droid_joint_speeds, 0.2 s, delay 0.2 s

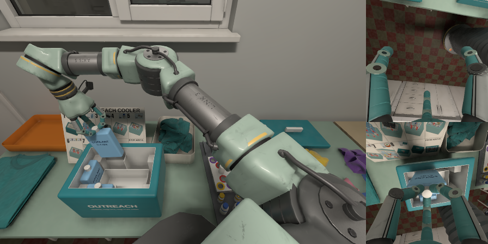R joints 101 6 -98 60 -124 119 -3, 600 -54 346, 2 -15 -99, -96 -28 3, 15, tips 0 -15 146, 13 6 145, -15 8 145. L joints -14 133 17 85 -85 112 -119, 413 466 541, 0 0 -100, 0 -100 0, 142, tips 0 82 147, 71 -41 147, -71 -41 147. Torso joints 485. Base. Head -38 41. Camera 94 -50 729, 59 -46 -66, -62 -79 0

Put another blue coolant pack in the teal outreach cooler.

[-0.07, -0.04, 0.01, -0.09, -0.01, -0.09, 0.01, 1.00, 0.000, 0.000, 0.000, 0.000, 0.000, 0.000, 0.000, 0.000, 0.000, 0.00, 0.00, 0.00, 0.00, 0.00, 0.00, 0.00, 0.00, 0.000, 0.000, 0.000, 0.000, 0.000, 0.000, 0.000, 0.000, 0.000, 0.000, 0.000, 0.000, 0.00, 0.00, 0.00]
